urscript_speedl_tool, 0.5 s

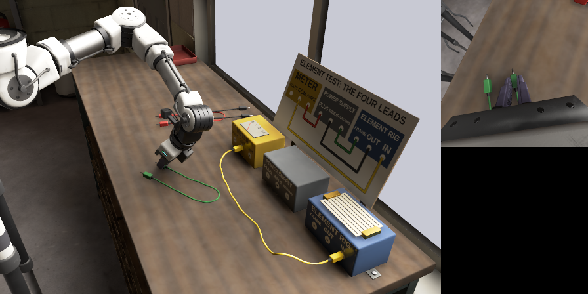R -167 653 933, -48 82 32, 55 0 83, 13. Base. Camera 671, 0 54 84, 100 0 0

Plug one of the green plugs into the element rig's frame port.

speedl(in_tool([0.019, 0.002, -0.027, 0.00, 0.00, 0.00]), a=5)
rq_move(255)
set_base([0.000, 0.000, 0.000])
